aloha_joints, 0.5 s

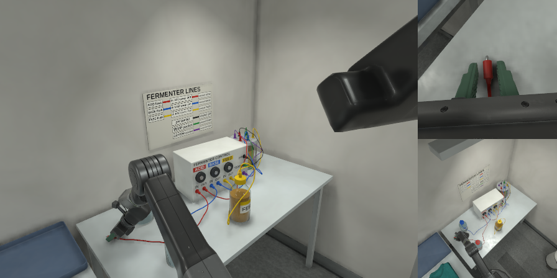R joints 8 70 51 56 38 -85, 818 -33 776, 57 43 -70, 60 -80 0, 26. Torso joints 430. Base. Camera -147 254 1537, 69 -64 -33, -68 -73 -3
[0.144, 1.214, 0.897, 0.982, 0.655, -1.483, 0.24, 0.430, 0.000, 0.000, 0.000]

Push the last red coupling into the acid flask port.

[0.141, 1.215, 0.895, 0.969, 0.650, -1.474, 0.00, 0.430, 0.000, 0.000, 0.000]
